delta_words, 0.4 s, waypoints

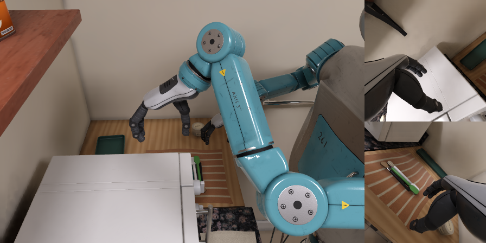R 135 715 836, -6 100 0, -99 -6 -14, 71, tips 15 5 124, 21 89 126, 5 94 125. L -39 395 489, -1 100 -1, 99 1 10, 79, tips 15 0 124, 21 -93 126, 4 -94 125. Base. Camera 1704, 0 60 80, 100 0 0

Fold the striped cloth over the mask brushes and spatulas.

R down 8 away 1 tipright 1 close 37t500520500i500480500m500480500 L right 69 down 22 away 43 cw 3 tipright 1 close 35t500481500i500518500m500520500 B500500500
